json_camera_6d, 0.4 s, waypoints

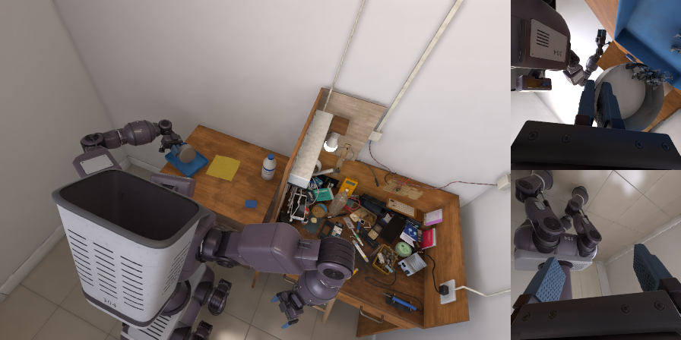R 107 597 1086, -49 71 51, 37 70 -61, 94. L -408 -89 1359, 48 82 -31, 69 -14 71, 8. Camera 2006, 8 -60 -80
{"right": {"position": [0.107, 0.597, 1.086], "rotation": [0.787, 0.109, 0.607, 0.373, 0.701, -0.608], "gripper": 0.094}, "left": {"position": [-0.408, -0.089, 1.359], "rotation": [-0.538, 0.554, 0.635, 0.692, -0.140, 0.708], "gripper": 0.008}}

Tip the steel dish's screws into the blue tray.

{"right": {"position": [0.107, 0.597, 1.086], "rotation": [0.787, 0.109, 0.607, 0.373, 0.701, -0.609], "gripper": 0.094}, "left": {"position": [-0.413, -0.098, 1.361], "rotation": [-0.450, 0.670, 0.591, 0.736, -0.096, 0.670], "gripper": 0.000}}
